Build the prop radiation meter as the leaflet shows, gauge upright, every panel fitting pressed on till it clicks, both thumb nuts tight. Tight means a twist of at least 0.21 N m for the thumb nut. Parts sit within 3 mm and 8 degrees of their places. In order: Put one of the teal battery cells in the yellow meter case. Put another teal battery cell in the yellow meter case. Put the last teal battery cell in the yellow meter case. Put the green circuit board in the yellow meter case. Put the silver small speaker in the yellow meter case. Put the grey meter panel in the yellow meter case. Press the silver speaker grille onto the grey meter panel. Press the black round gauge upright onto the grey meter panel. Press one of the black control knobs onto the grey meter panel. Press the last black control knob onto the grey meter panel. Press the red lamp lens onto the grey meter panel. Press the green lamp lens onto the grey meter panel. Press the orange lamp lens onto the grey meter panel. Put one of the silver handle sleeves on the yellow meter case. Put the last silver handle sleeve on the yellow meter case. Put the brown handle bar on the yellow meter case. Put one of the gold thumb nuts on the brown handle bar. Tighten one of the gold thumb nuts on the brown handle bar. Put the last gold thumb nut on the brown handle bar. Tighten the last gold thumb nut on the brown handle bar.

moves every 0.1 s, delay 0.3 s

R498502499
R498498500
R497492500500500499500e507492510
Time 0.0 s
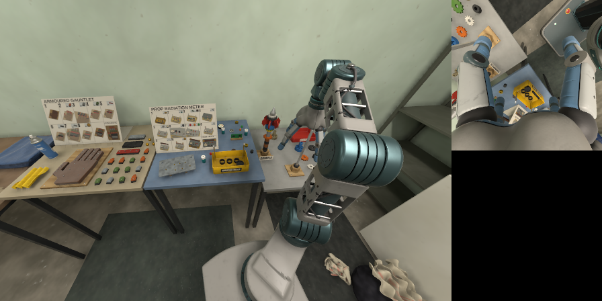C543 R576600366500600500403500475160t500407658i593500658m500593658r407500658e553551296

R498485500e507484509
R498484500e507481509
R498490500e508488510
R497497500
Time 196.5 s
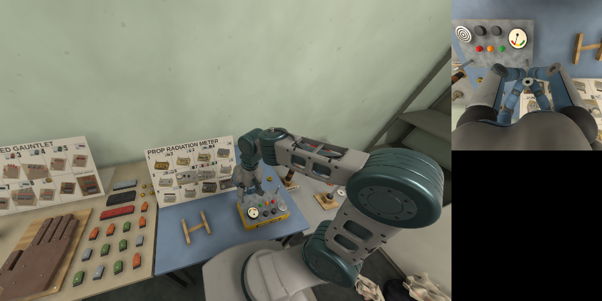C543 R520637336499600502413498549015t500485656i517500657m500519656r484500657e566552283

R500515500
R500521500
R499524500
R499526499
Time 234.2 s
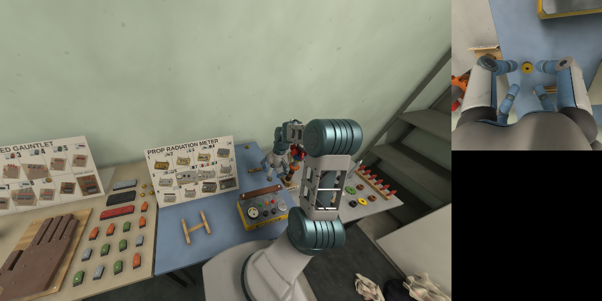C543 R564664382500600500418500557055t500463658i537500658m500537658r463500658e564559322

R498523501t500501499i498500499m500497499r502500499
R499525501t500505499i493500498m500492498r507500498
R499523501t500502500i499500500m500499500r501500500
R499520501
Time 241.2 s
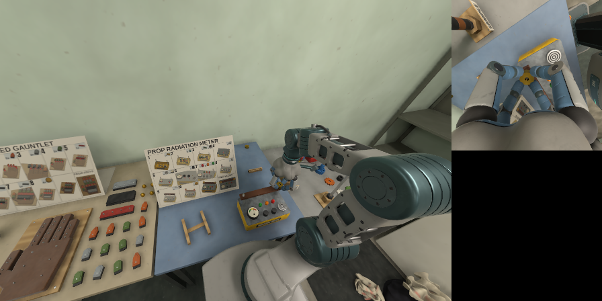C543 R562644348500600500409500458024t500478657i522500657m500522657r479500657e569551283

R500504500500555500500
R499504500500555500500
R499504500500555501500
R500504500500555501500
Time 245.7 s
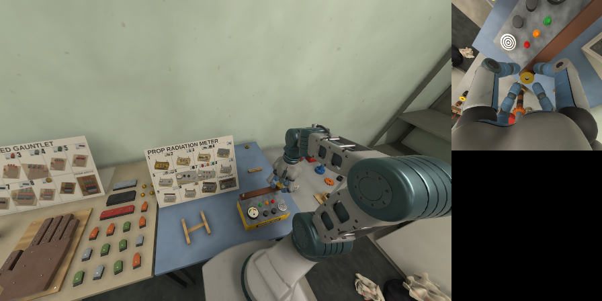C543 R562643348500600500467500594042t500470657i531500658m500530657r470500658e567552282

R500505500500446500500
R501504500501446500500
R500505500501446500500
R500505500500446500500
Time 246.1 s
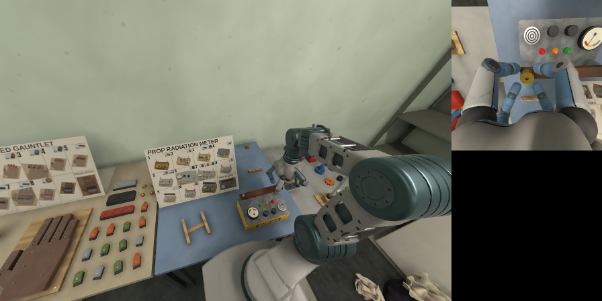C543 R562643348500600500409500542042t500470657i531500658m500530657r470500658e568552282

R500505500500446500500
R500505499500446500500
R500505499500446500500
R500505500500449500500
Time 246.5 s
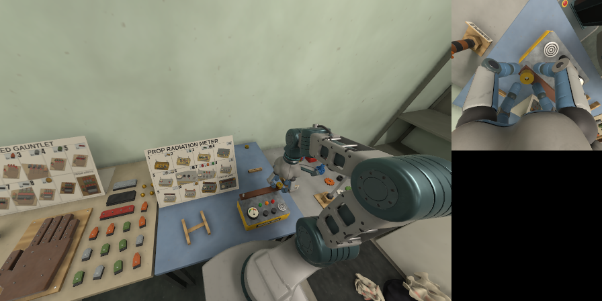C543 R562643349500600500406500465042t500470657i531500658m500530657r470500658e569551282

R500506501501468500500
R500507500501488500500
hold
hold
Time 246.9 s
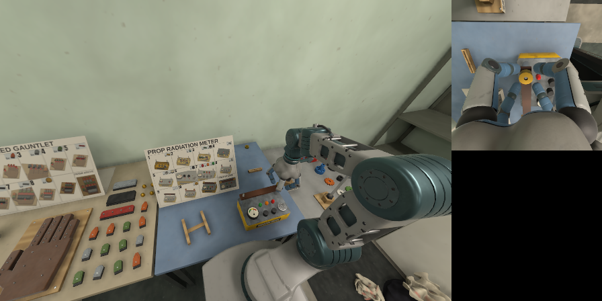C543 R562643348500600499450499413042t500470657i531500658m500530657r470500658e569551283

hold
R500506500t500505500i494500500m500495500r505500500
hold
R499506500t500505500i494500500m500495500r505500500
Rt500505500i494500500m500495500r505500500
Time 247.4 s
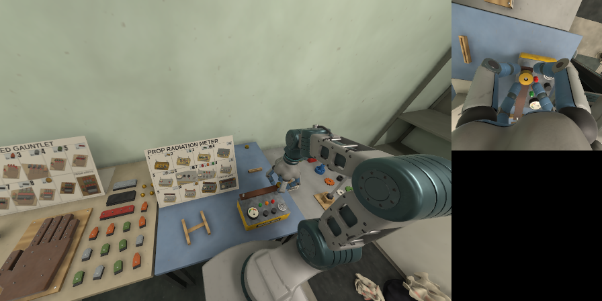C543 R562644348500600500468500405042t500470657i531500658m500530657r470500658e569551282

Rt500505500i494500500m500495500r505500500
Rt500502500i494500500m500495500r505500500
Ri498500499m500499499r502500499
Rt500504498i494500497m500495498r506500497
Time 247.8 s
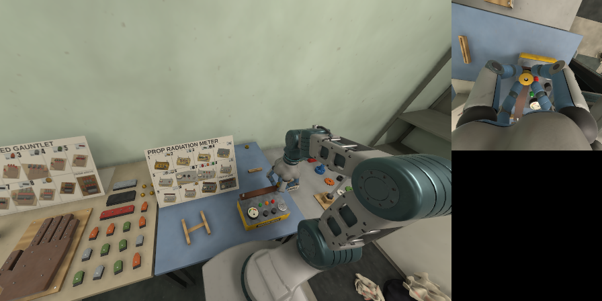C543 R562644348500600500467500405030t500476657i524500658m500525658r475500658e569551282

Rt500508497i489500495m500491496r511500495
Rt500509496i487500494m500488495r513500494
R500505500500512500500
R500505500500533500500
R500505500500548500500
R500505500500554500500t500507497e502500501
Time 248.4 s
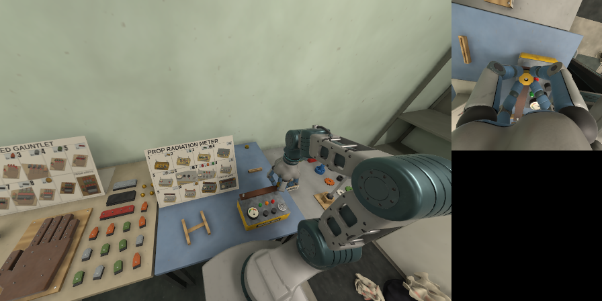C543 R562644348500600500466500406025t500478657i521500658m500522657r477500658e569551282

R500505500499555500500
R501504500500554500500
R501505500500554500500
R501505500500555500500
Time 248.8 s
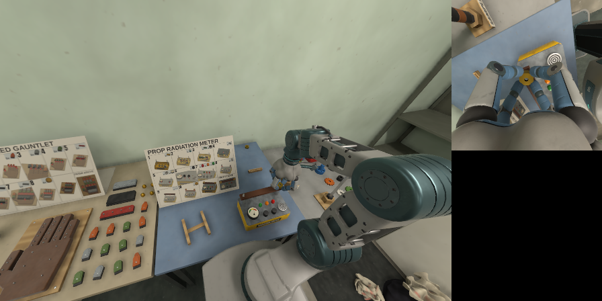C543 R562644348500600500414500449025t500478657i521500658m500522657r477500658e569551282

R501505500500555500500
R501505500499555500500
R501505500500555500500
R501505500500554500500
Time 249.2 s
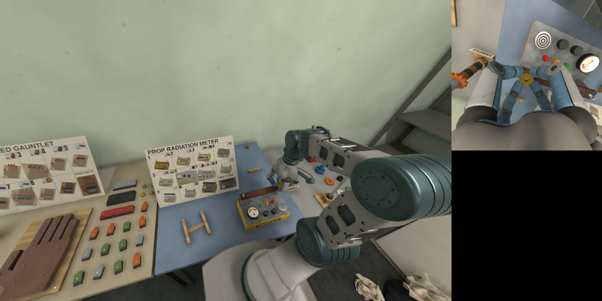C543 R562644348500600500403500526025t500478657i521500658m500522657r477500658e569551282

R501505500500554500500
R501505500499555500500e500500501
R501505500499555500500e501500501
R502505499500554500500
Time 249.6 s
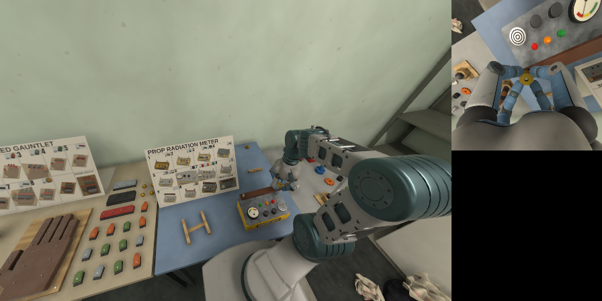C543 R561644348500600501451500587025t500478657i521500658m500522657r477500657e568552282

R501505499500554500500
R501505499500555500500
R501505499500555500500
R501505498500555500500
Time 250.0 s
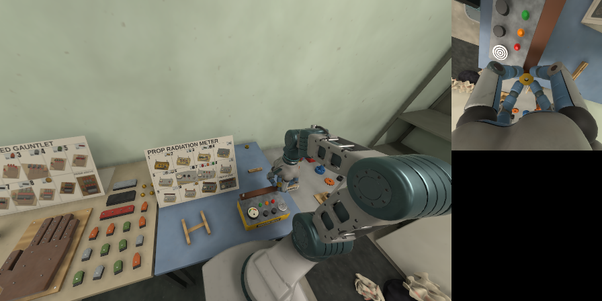C543 R561644349500600500518500598025t500478657i521500658m500522657r477500657e567552283

R501505498500554500500
R501505499499554500500
R501505499499555500500e496500500
R501505498500555500500e497500499
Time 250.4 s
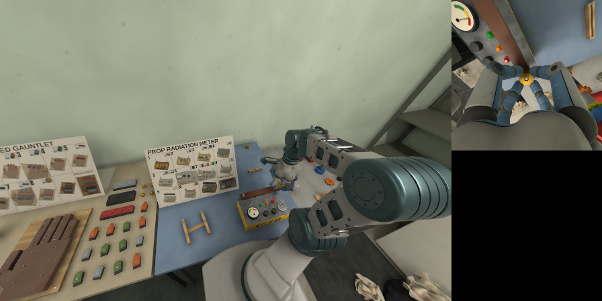C543 R561644349500600501588500547025t500478657i521500658m500522657r477500657e565552282

R501504498500554500500e495501498
R500505499500554500500
R500505499500554500500
R500505499500555500500
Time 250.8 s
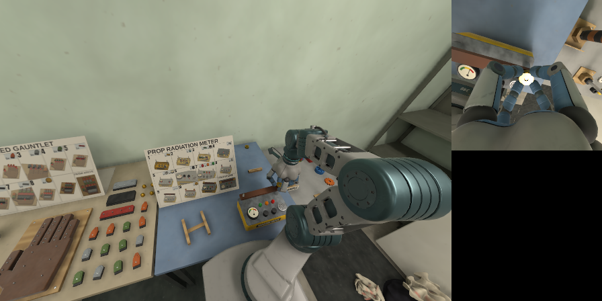C543 R562645349500600500595500470025t500478657i521500658m500522657r477500657e563553282

R500505499500543500500
R500505499500521500500
hold
hold
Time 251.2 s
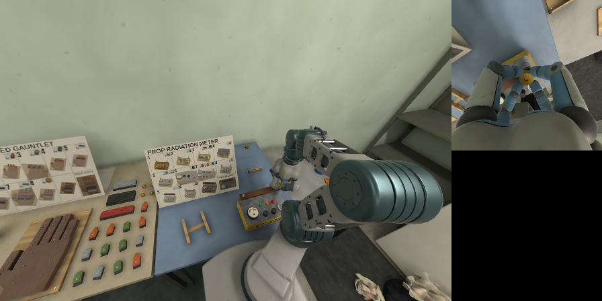C543 R562645348500600500547500411025t500478657i521500658m500522657r477500657e559553282

R499503500t500505498i491500496m499492496r509500496
R499501500499496500500t500502499i497500499m500497499r503500499
R499501500500478500500t500499500i501500500m500501500r499500500
R499502499500458500500t500497500i503500500m500503500r497500500e511498498
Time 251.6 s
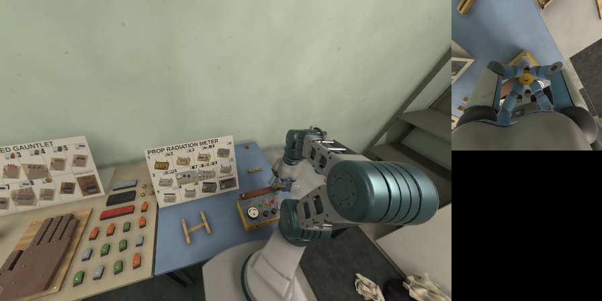C543 R562645348500600500537501407025t500478657i521500658m500522657r477500657e558553281

R500503499500447500500t500495500i504500500m500505500r495500500
R500505500500446500500t500493500i508500499m500507500r493500500
R500505501500446500500t500495500r495500500
R500505500500446500500i504500499
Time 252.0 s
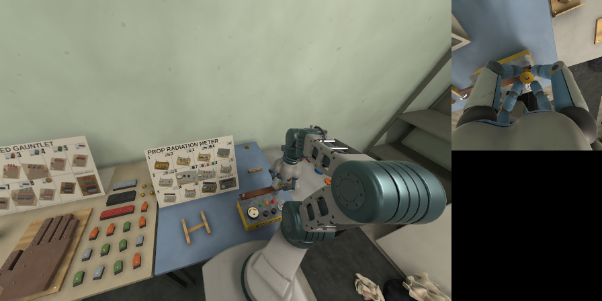C543 R561644348500600500571500430030t500475657i524500658m500524658r475500658e560553281

R501505500500446500500
R500505500500446500500
R499505500500445500500
R500505500500445500500
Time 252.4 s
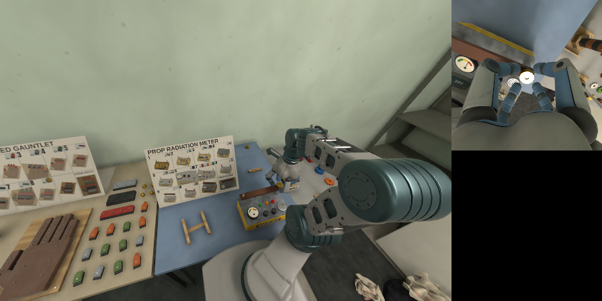C543 R562644348500600500600500501042t500469657i531500657m500530658r470500658e563553282

R500505500500446500500
R500505500500446500500
R500505500500446500500
R500504500500446500500
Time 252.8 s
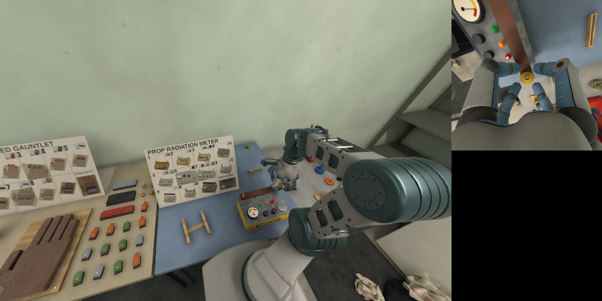C543 R562644348500600500569500573042t500469657i531500657m500530658r469500658e565552282

R500504500500446500500
R500505500499446500500
R500506500499446500500
R500505500500446500500
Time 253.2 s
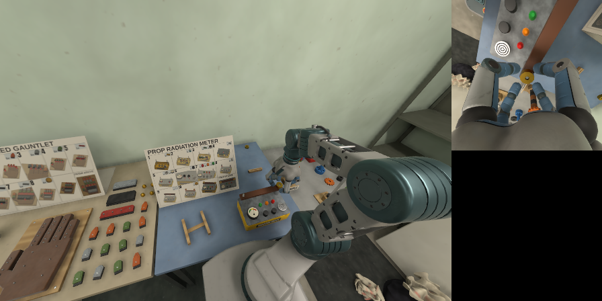C543 R562643348500600501496499600042t500469657i531500657m500530658r469500658e567552282

R500505500501446500500
R500505500500446500500
R500505500500445500500
R500505500500446500500
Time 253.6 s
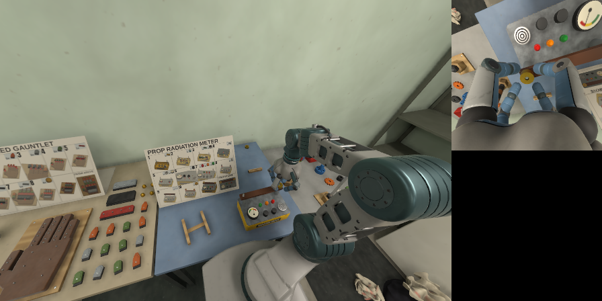C543 R562644348500600500426500567042t500469657i531500657m500530658r469500658e568552282

R500505500500446500500
R499505500500446500500
R500505500501446500500
R500505500501446500500
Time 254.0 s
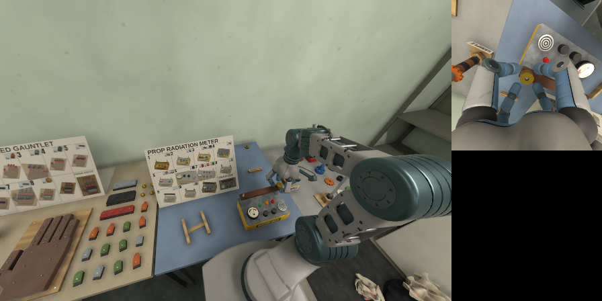C543 R562644348500600500400500494042t500469657i531500657m500530658r469500658e568552282

R500504500500445500500
R500505500500449499500
R500506500500468500500
R500507499500488500500
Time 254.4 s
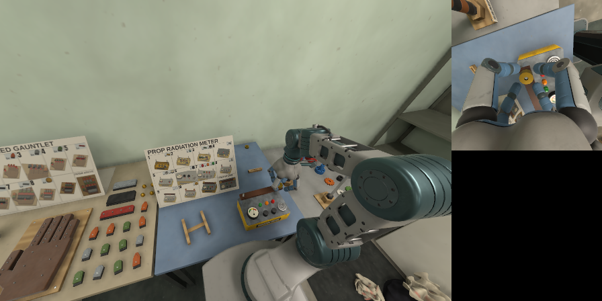C543 R562644348500600500434500425042t500469657i531500657m500530658r469500658e569551283

R500507500
hold
hold
hold
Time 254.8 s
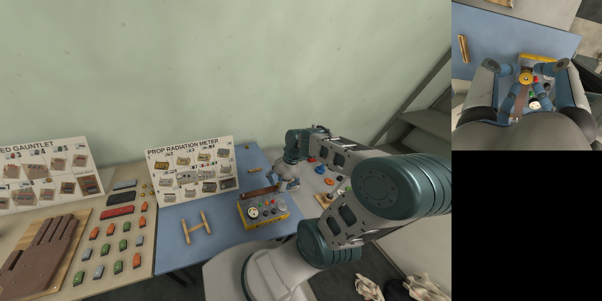C543 R562644348500600500468500405042t500469657i531500657m500530658r469500658e569551283

Rt500505500i496500500m500494500r505500500
hold
Rt500505500i496500500m500494500r505500500
Rt500505500i496500500m500494500r505500500
Rt500505500i496500500m500494500r505500500
Rt500505500i496500500m500494500r505500500
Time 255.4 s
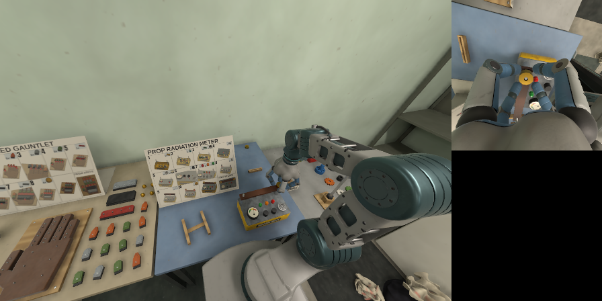C543 R562644348500600500468500405035t500473657i528500657m500527658r473500658e569551283

Rt500499499i496500500m500499499r501500499
Rt500499499i496500500r500500499
Ri496500500
Rt500504499i498500499m500495498r505500498
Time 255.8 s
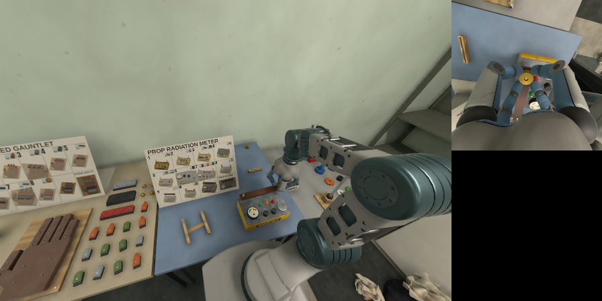C543 R562644348500600500468500405026t500477658i524500657m500522658r476500658e569551283

Rt500507498i494500497m500490497r510500497
Ri493500496m500489496r511500496
R500505500500512500500
R500505500500533500500
R500505500500549500500i492500497e502500500
R500505500500554500500t500507497i491500496m500488495r511500495e503500500
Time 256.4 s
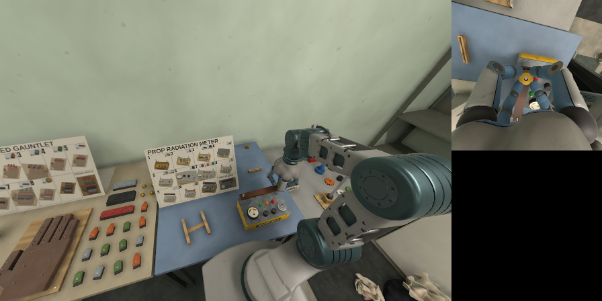C543 R562644348500600500466500406025t500477657i521500657m500521658r477500658e569551283

R500505500500554500500i490500495m500487494r512500495
R500505500500554500500t500508497
R501505500500555500500
R501505500500555500500
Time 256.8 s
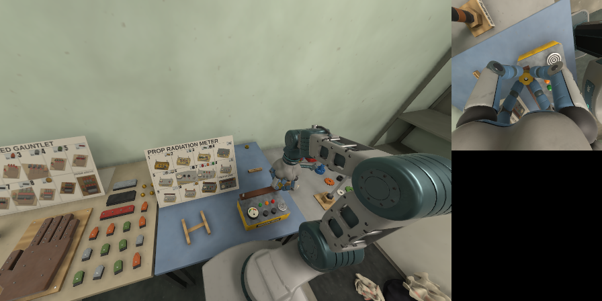C543 R561644348500600500414500449024t500477657i521500657m500521658r477500658e570551283

R501505500500555500500
R501505499499554500500
R501505499499554500500
R501505500499555500500
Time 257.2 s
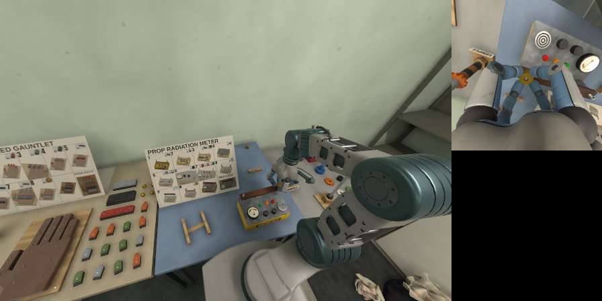C543 R561644348500600500403500526024t500478657i521500657m500521658r478500658e569551282

R501505499500555500500
R501505499500554500500e500500500
R502505499500554500500
R502505499499555500500
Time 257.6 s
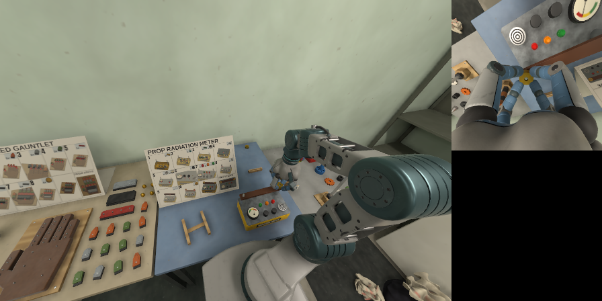C543 R561644348500600500442500582024t500478657i521500657m500521658r478500658e568552283

R501505499499555500500
R501505499500554500500i490501496m501486494
R501505498500554500500m501486494
R501505498500555500500i490501496m501486494r512501495
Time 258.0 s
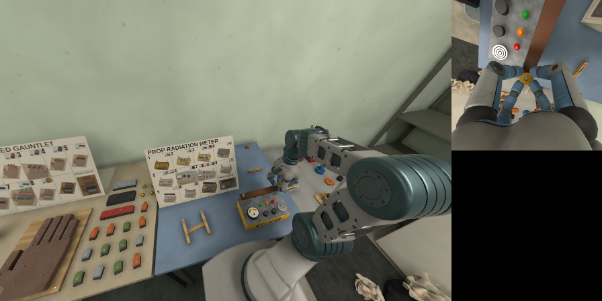C543 R562645349500600500528500596024t500478657i521500657m500521658r478500657e567552283

R500505498500555500500i490501496m501486494r512501495e498501499
R500505499500554500500i490501496m502486494r512501495
R500505499500554500500i490501496m502486494r512501495
R500505499500554500500i490501496m502486494r512501495
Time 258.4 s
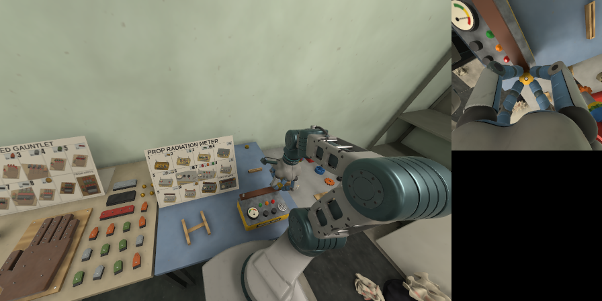C543 R562645348500600500588500547024t500478657i521500657m500521658r478500657e565552282

R500505499500554500500i491501496m502486493r512501494
R500506499500555500500i491501496m502486493r512501494
R500506499500555500500m502486493e494501500
R500505499500554500500i491501496m502487494r512501495e494501500
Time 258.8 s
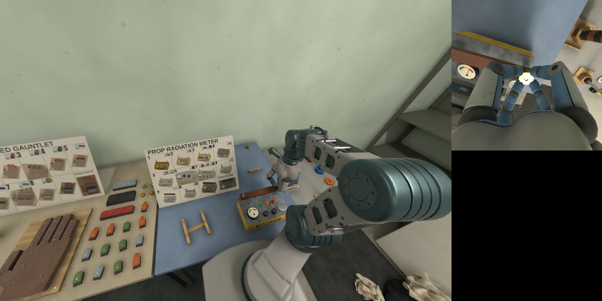C543 R562645348500600500596500470024t500478657i521500657m500520658r478500658e563552282

R500505499500542500500i491501496m502486493r511501495e494501500
R500505500500521500500i491501496m502487493r511501495e496501500
R500505500500506500500i491501496m502486493
Ri491501496m502486493
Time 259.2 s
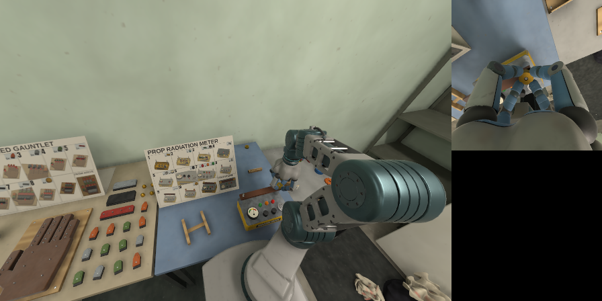C543 R562645348500600500547500412024t500477657i521500657m500520658r478500657e560553282

Ri491501496m502486493
Rt500506497i493500497m502490495r509500496
R500503500t500502499i498500499m501496499r503500499
R500501500500496500500t500499500i501500500m500501500r499500500
R500501500500478500500t500497500i503500500m500503500r497500500
R500502500500458500500t500495500i505500500m500505500r495500500
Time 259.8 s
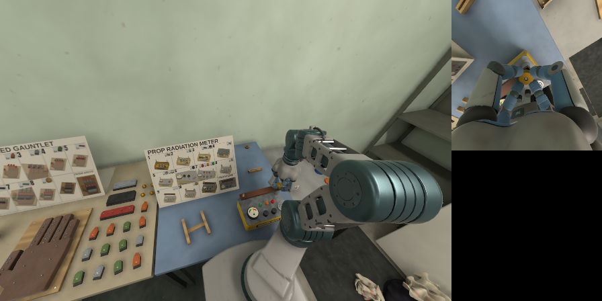C543 R562645348500600500537500407024t500477657i521500657m500520657r478500657e559553282

R500504500500447500500t500492500i508500500m500510499r493500500
R500505500500445500500t500495500i506500500m500507500
R500505499500446500500t500498500r497500500
R500505500500446500500m500501500
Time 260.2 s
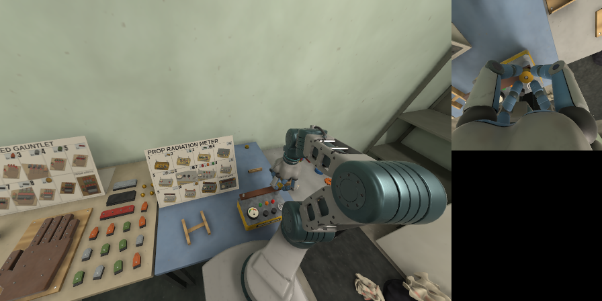C543 R562644348500600500564500423031t500474658i524500657m500524658r475500658e560553281

R499505500500445500500e510498502
R499505500500445500500
R500505500500446500500
R500505501500446500500
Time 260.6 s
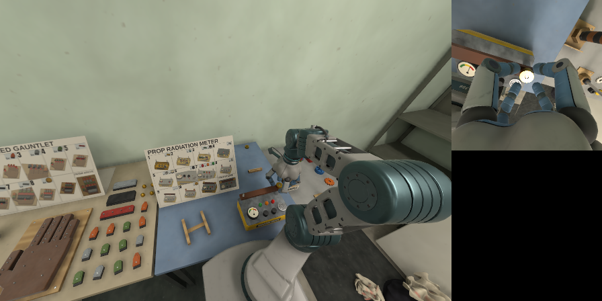C543 R562644348500600500600500492042t500469658i530500657m500530658r470500658e563553281

R500505501499446500500
R500505500500446500500
R500505500500446500500
R500505500500445500500
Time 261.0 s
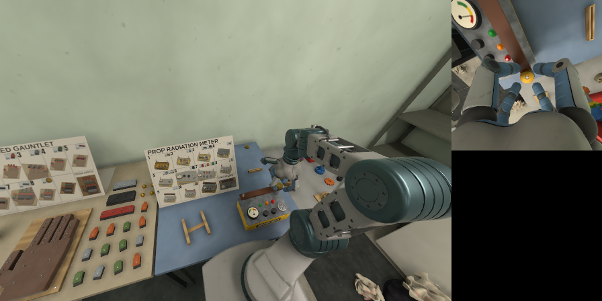C543 R562644348500600500575500566042t500469658i530500657m500530658r470500658e566552282

R500505500500445500500
R500505500500446500500
R499504500500446500500
R500505500500446500500
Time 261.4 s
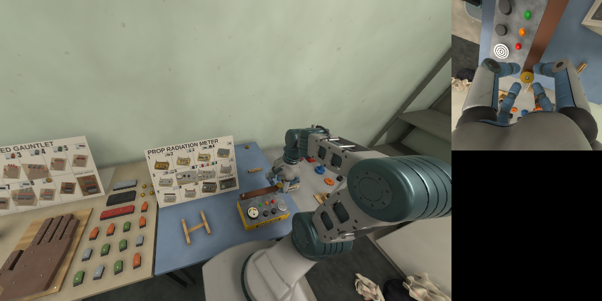C543 R562644348500600500505500600042t500469658i530500657m500530658r470500658e567552282

R500505500500445500500
R500505500500445500500
R499505500500446499500
R499505500500446499500
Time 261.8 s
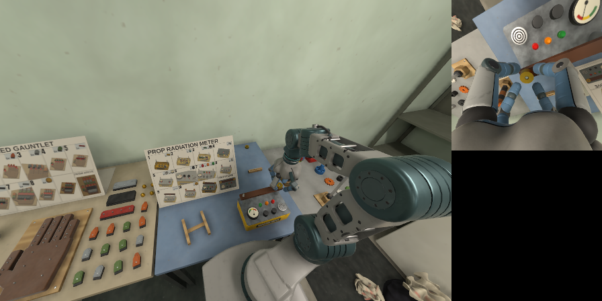C543 R562644348500600500432500573042t500469658i530500657m500530658r470500658e568552282

R500505500500446500500
R500505500500446500500
R500505501500446500500
R500505501500445500500
